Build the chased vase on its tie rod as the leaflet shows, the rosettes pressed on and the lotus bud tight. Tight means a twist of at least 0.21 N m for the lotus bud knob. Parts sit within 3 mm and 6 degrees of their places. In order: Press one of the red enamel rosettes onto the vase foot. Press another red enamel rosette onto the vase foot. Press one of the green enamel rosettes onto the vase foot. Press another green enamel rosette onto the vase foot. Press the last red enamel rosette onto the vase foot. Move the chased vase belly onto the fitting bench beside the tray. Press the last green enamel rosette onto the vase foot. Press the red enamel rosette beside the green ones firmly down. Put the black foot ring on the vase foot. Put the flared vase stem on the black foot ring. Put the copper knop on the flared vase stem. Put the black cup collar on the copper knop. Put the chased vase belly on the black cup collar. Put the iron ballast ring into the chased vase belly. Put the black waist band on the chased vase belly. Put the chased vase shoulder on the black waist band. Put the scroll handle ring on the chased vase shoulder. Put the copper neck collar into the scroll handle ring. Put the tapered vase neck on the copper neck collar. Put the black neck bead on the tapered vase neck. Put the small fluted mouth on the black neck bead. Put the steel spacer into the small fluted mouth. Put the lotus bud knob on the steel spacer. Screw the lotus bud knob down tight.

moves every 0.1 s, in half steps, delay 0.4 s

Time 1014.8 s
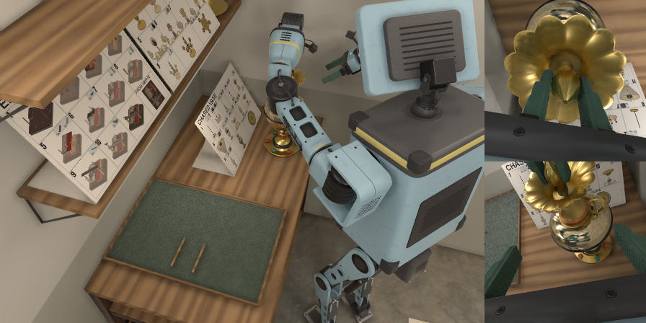C547 R576714562422561512527517595109e672735562 L542723570499600501440500420030e530687496

hold
L500500500500506500500
L500500500500512500500
L500500500500516500500
L500500500500516500500
L500500500500514500500
L500500500500514500500
L500500500500512500500
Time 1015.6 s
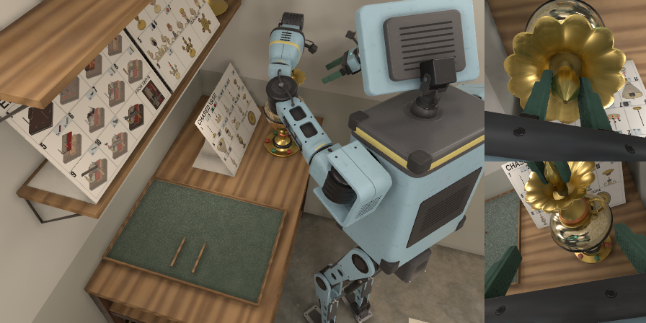C547 R576714562422561512527517595109e672735562 L542723570499600501435500424030e530687496

L500500500500508500500
L500500500500508500500
hold
L500500500500506500500
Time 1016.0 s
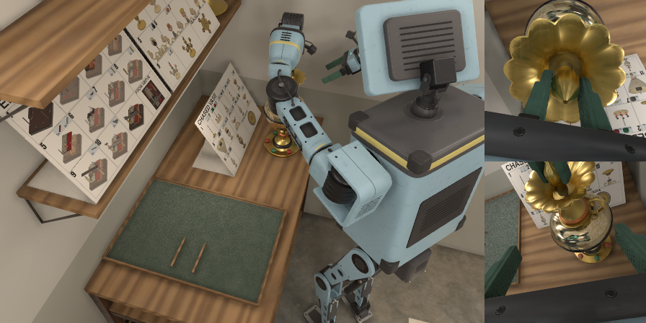C547 R576714562422561512527517595109e672735562 L542723570499600501429500430030e530687496

L500500500500508500500
hold
L500500500500506500500
L500500500500508500500
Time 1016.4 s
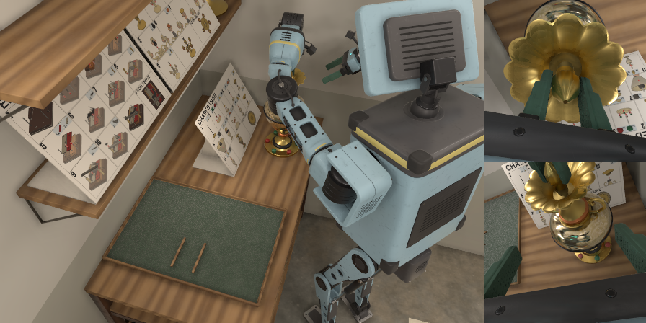C547 R576714562422561512527517595109e672735562 L542723570500600501427500432030e530687496

hold
L500500500500506500500
L500500500500508500500
hold
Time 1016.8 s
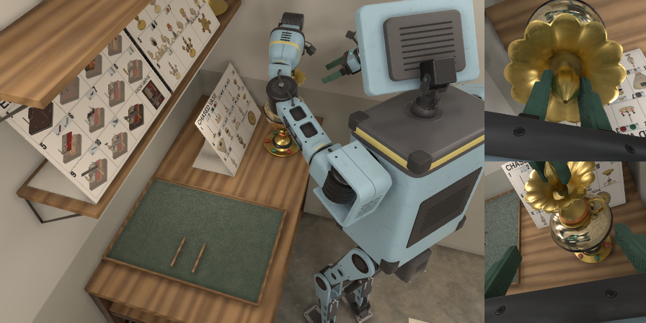C547 R576714562422561512527517595109e672735562 L542723570500600501424500435030e530687496

L500498500500506500500
L500498500500508500500
hold
L500498500500506500500
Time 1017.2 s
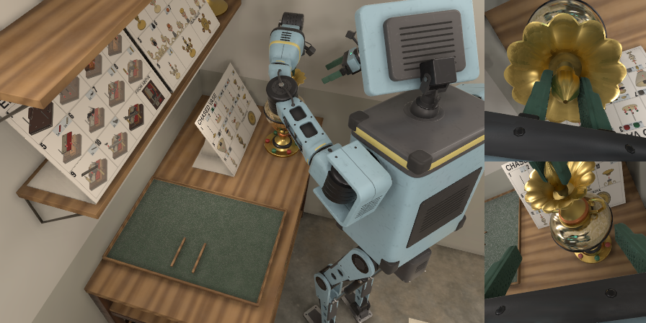C547 R576714562422561512527517595109e672735562 L542723570500600501422500437030e531687496

L500498500500506500500
L500498500500506500500
hold
hold
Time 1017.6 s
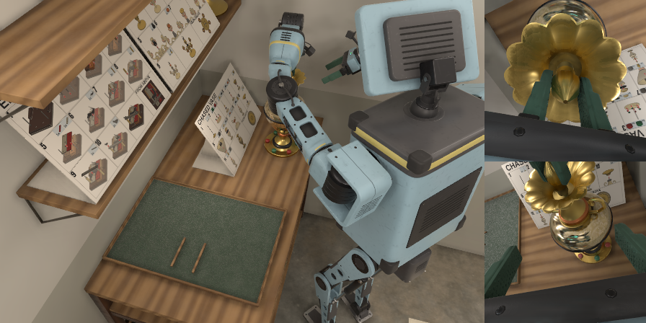C547 R576714562422561512527517595109e672735562 L542723570500600501420500440030e531687496

hold
hold
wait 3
L500496500500502500524
hold
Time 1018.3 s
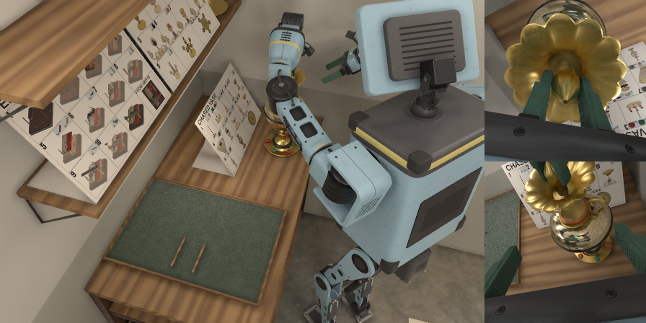C547 R575714562422561512527517595109e672735562 L542723570500600501419500441030e531687496

hold
L500504500500500500500
L500502500
hold
hold
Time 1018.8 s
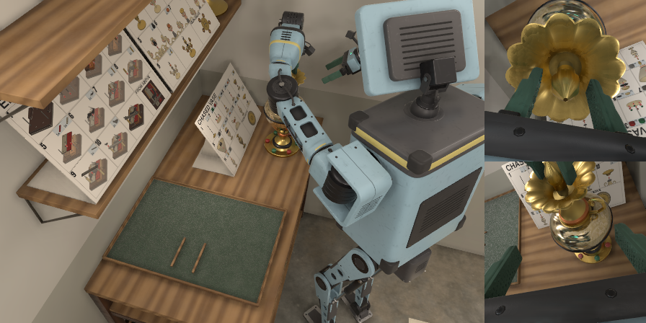C547 R576714562422561512527517595109e672735562 L543722570500600501419500442054e531687496

hold
L500494500
L500482500
L502464499500500500508
L500446497
L496444490500496500512
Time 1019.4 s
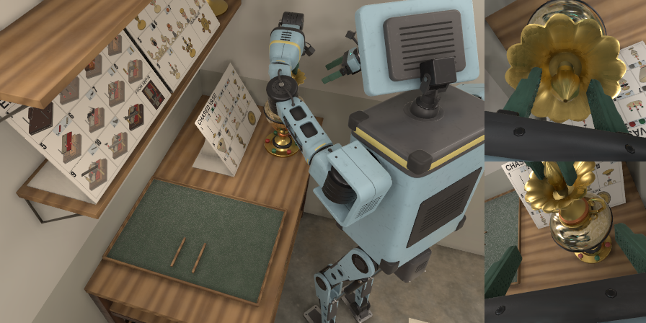C547 R576714562422561512527517595109e672735562 L543722570500600501419500441054e531687496

L494458481499488498500
L489476472499480498506e470484481
L485490462497472497500e449488470
L483496451497468497505e437488462
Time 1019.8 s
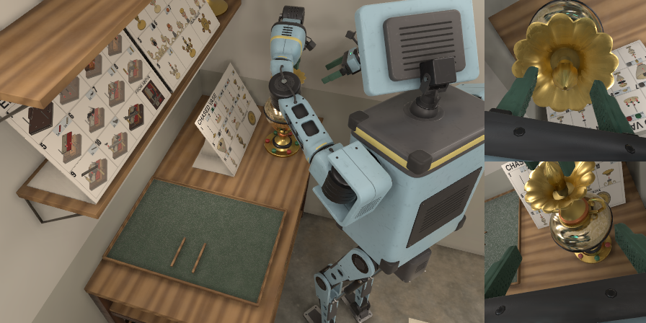C547 R576714562422561512527517595109e672735562 L542713570500600501419500441069e533681496

L481500445496468495500e435486456
L481496445496468495506e442480452
L483498448496468495500e452480454
L486500454496470495504
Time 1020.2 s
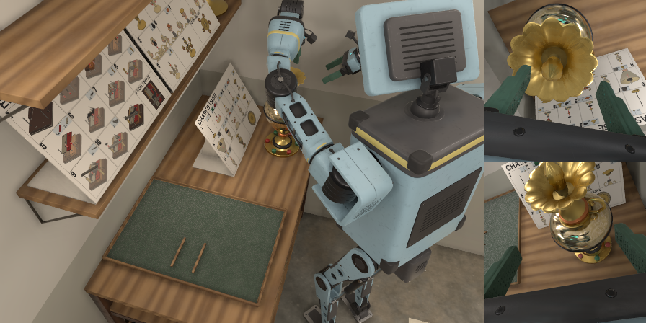C547 R576714562422561512527517595109e672735562 L540709563501600500430501428082e523679490

L488504460496470493500e463498464
L490508464498468491503
L489508470498468491500
L489514470498470491504
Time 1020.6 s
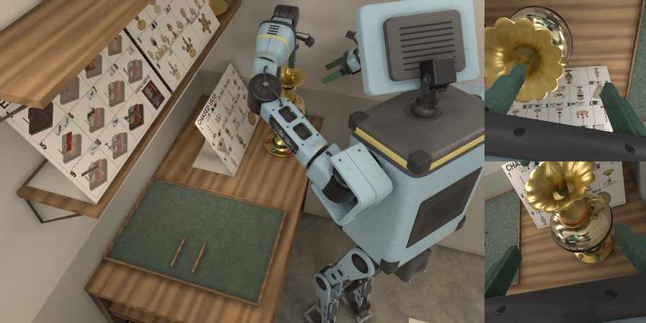C547 R576714562422561512527517595109e673735562 L536708551504600498450500414092e512675480

L491518471498470491500
L491518471498470491504
L490520474501470492500
L492522475499470493504
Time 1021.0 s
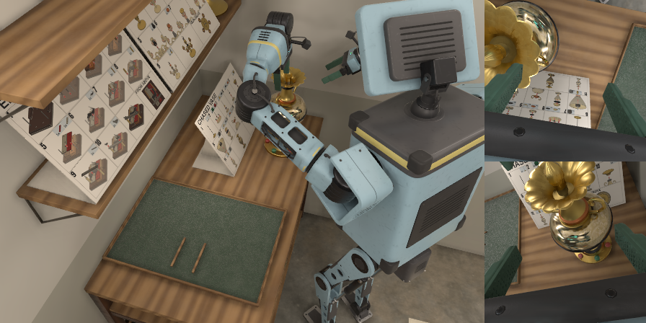C547 R575714562422561512527517595109e673735562 L534710543511599498472501404099e504677473

L492522475498468491500e474510464
L492522475498468491503
L490522477501470492500
L491520478502470490500
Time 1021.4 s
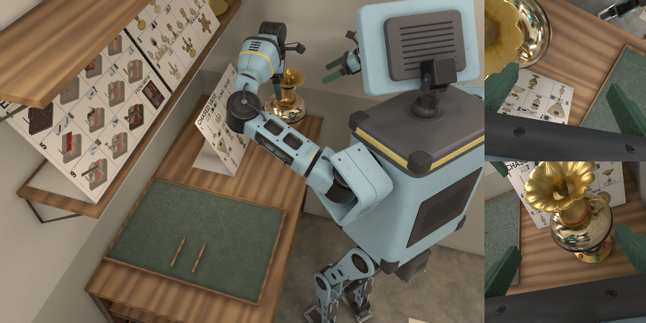C547 R576714562422561512527517595109e673735562 L532715537517599501494502400107e498681465

L493520480504470489500
L494522481504472489500
L494522484506472489500
L494522484506470489500
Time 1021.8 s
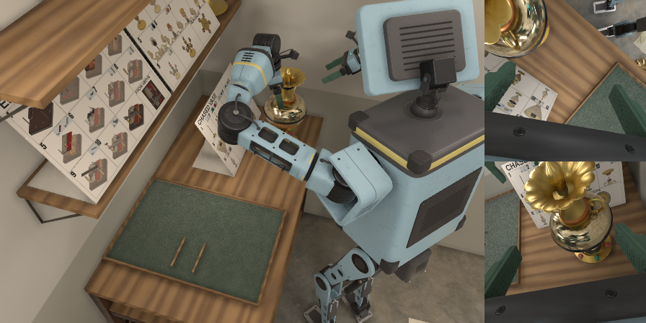C547 R576714562422561512527517595109e672735562 L530719532522597505518501402110e492684457

L494522484506470489500e482512452
L494524484506472489500
L492526485506472489500
L491526484506470489500
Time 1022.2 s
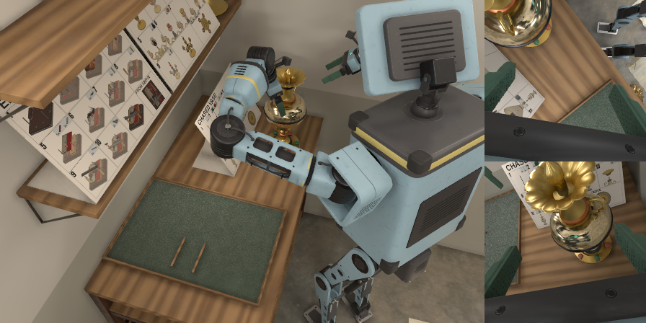C547 R576714562422561512527517595109e672735562 L529724528528595515540503408110e488689447

L490528482506470489500
L490528482506472489500
L490530482506472489500
L490532480509474486500
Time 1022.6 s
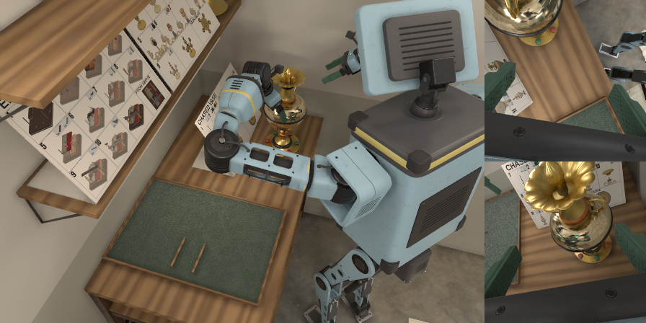C547 R576714562422561512527517595109e672735563 L527730525531591526559503420110e485692437

L489536478517478485500
L490536477519482486500
L491532478518486487500
L495526483513490491500
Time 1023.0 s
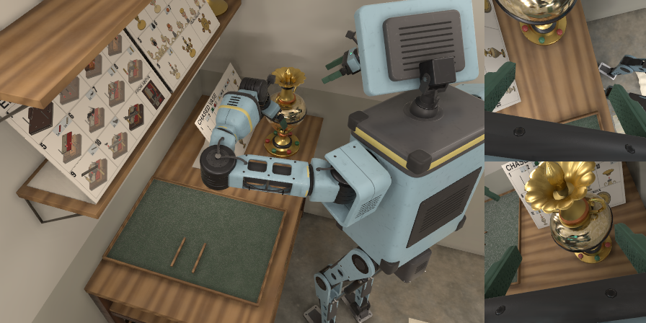C547 R576714562422561512527517595109e672736563 L525736521532587538576501435110e483697425

L497520487509492492500
L496512493506496495500
hold
hold
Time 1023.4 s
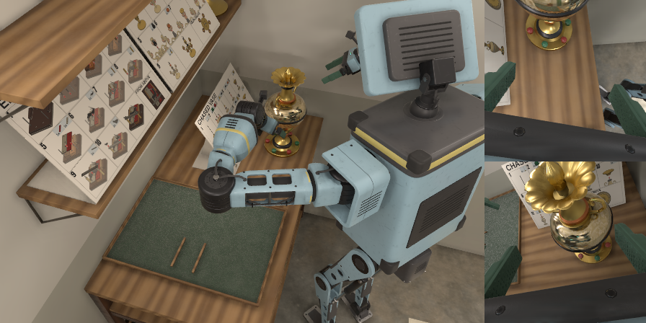C547 R575714562422561512527517595109e672736563 L523743516534578553584501445110e484702411

hold
hold
hold
L501502502
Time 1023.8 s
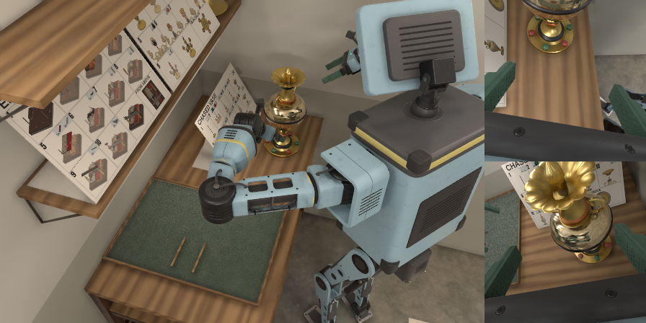C547 R576714562422561512527517595109e672736563 L523745515535575556585500447110e484703409

hold
L500502500
hold
hold
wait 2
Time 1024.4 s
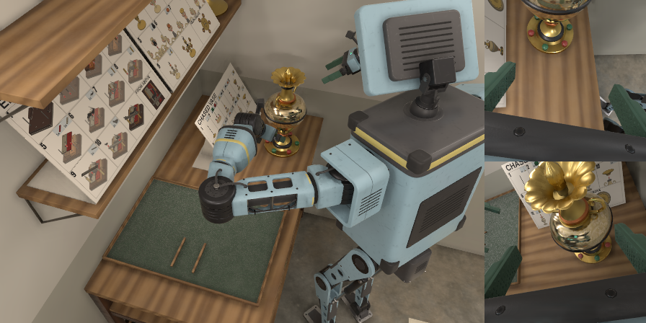C547 R576714562422561512527517595109e672736563 L523746515535575556585500447110e484703409

hold
hold
hold
hold
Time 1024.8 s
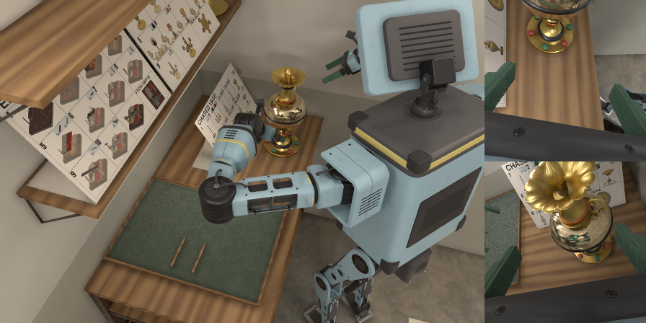C547 R576714562422561512527517595109e672736563 L523746515535575556585500447110e484703409

hold
hold
hold
hold
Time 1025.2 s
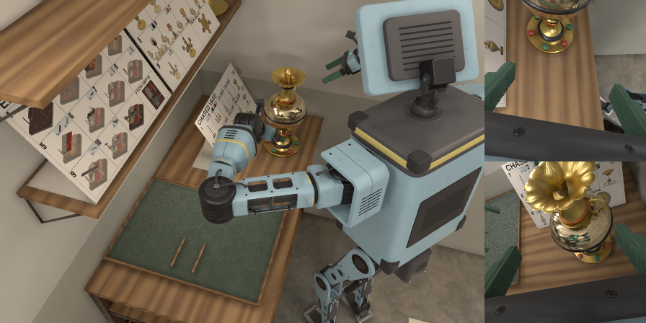C547 R576714562422561512527517595109e672736563 L523746515535575556585500447110e484703409

done
